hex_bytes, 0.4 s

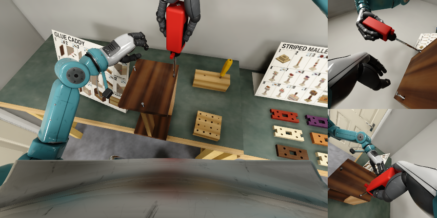R 32 227 336, 0 100 0, -90 1 44, 35, tips 16 22 124, 21 71 125, 5 72 125. L -77 334 399, 42 65 63, -62 72 -32, 21, tips 15 -29 124, 21 -64 126, 4 -65 125. Base. Head 0 62. Camera 1479, 0 88 47, 100 0 0

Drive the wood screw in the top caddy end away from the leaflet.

800800800800800800CB5800800800800800800800800800800800800800800800C76800800800800800800800800800800800800800800
